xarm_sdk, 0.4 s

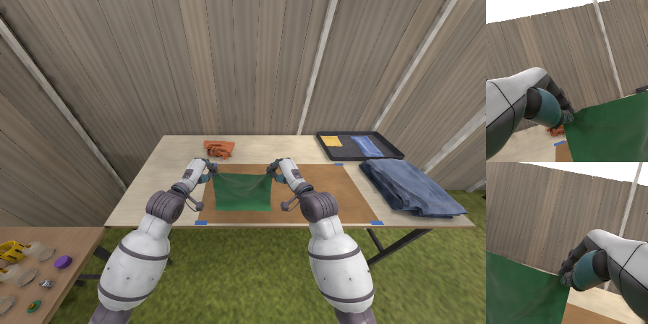R 611 -125 1049, 62 39 -68, 74 0 67, 0, tips 21 53 153, 33 64 155, 6 63 154. L 611 129 1049, 61 -39 -69, -74 0 -67, 0, tips 21 -53 153, 30 -66 156, 6 -63 155. Base. Head 0 42. Camera 117 0 1552, 74 0 -67, 0 -100 0
right.set_servo_cartesian([611.3, -124.8, 1049.3, 135.6, -17.0, 106.0])
right.set_gripper_position(0)
right.move_thumb(20.7, 52.7, 153.4)
right.move_index(33.0, 64.2, 154.7)
right.move_middle(6.0, 63.4, 154.2)
left.set_servo_cartesian([611.2, 128.9, 1049.3, -135.8, -16.9, -105.8])
left.set_gripper_position(0)
left.move_thumb(21.2, -53.5, 153.4)
left.move_index(29.6, -66.3, 155.5)
left.move_middle(6.3, -63.3, 154.5)
base.move(0.0, 0.0, 0.0)
head.move(-0.1, 42.0)

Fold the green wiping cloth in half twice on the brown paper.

right.set_servo_cartesian([649.6, -125.5, 1023.5, 136.1, -17.1, 105.8])
right.move_thumb(24.7, 79.8, 141.8)
right.move_index(29.1, 46.9, 147.1)
right.move_middle(6.6, 56.0, 150.5)
left.set_servo_cartesian([649.1, 128.8, 1022.3, -136.3, -17.0, -105.7])
left.move_thumb(24.3, -79.9, 142.4)
left.move_index(28.7, -46.7, 147.3)
left.move_middle(6.0, -55.6, 150.4)
base.move(0.1, 0.1, 0.0)
head.move(-0.1, 41.9)
